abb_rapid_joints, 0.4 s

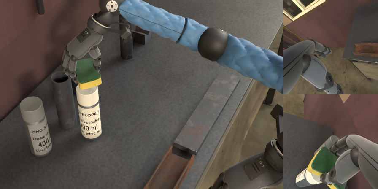R joints 83 61 -47 47 79 -81 -29, 554 -619 260, 0 0 -100, 98 17 0, 46, tips 18 14 124, 26 77 125, 6 75 125, -15 72 121. L joints 122 6 -85 109 86 -96 103, 361 -58 339, 0 0 -100, -100 0 0, 96, tips 17 13 122, 29 -106 124, 6 -107 125, -18 -107 121. Torso joints 555. Camera 681 366 1097, -21 -70 -69, -96 29 0
T_ROB_R: MoveAbsJ [82.6,61.3,-46.6,47.2,79.4,-80.5,-29.4], vmax, fine, tool0;
T_ROB_R: g_MoveTo 46.0;
T_ROB_R: Set_thumb [17.5,13.6,124.2];
T_ROB_R: Set_index [26.2,76.6,125.3];
T_ROB_R: Set_middle [5.6,75.4,124.6];
T_ROB_R: Set_ring [-14.8,71.6,121.2];
T_ROB_L: MoveAbsJ [122.1,6.3,-84.6,109.2,86.3,-96.4,102.6], vmax, fine, tool0;
T_ROB_L: g_MoveTo 96.0;
T_ROB_L: Set_thumb [16.8,12.6,122.0];
T_ROB_L: Set_index [29.1,-105.9,123.5];
T_ROB_L: Set_middle [5.6,-106.9,124.6];
T_ROB_L: Set_ring [-18.0,-107.0,121.0];
Set_torso [554.8];

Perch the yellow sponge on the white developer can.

T_ROB_R: MoveAbsJ [78.7,61.8,-45.9,47.7,80.6,-77.7,-30.0], vmax, fine, tool0;
T_ROB_R: g_MoveTo 30.8;
T_ROB_R: Set_thumb [17.2,21.0,123.1];
T_ROB_R: Set_index [26.2,74.3,125.1];
T_ROB_R: Set_middle [5.6,73.3,123.9];
T_ROB_R: Set_ring [-15.0,68.8,120.7];
